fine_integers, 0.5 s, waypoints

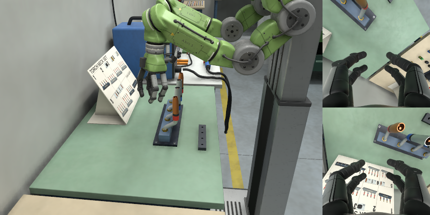R 415 -186 251, 13 5 -99, -34 94 0, 50, tips 18 -33 146, 18 33 146, -18 32 146, -18 -33 146. L 390 235 259, 10 9 -99, -64 76 0, 45, tips 18 30 147, 18 -30 146, -18 -30 146, -18 30 147. Base. Camera 230 1089 652, 13 -88 -45, -99 -13 -3
41545,-18614,25069,-5262,29623,353,4983,1844,-3311,14624,1842,3272,14632,-1842,3231,14623,-1842,-3318,14594,39024,23493,25932,-10335,28295,707,4455,1842,3034,14661,1842,-3021,14645,-1842,-2953,14647,-1842,2955,14685,0,0,0

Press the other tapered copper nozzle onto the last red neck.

done
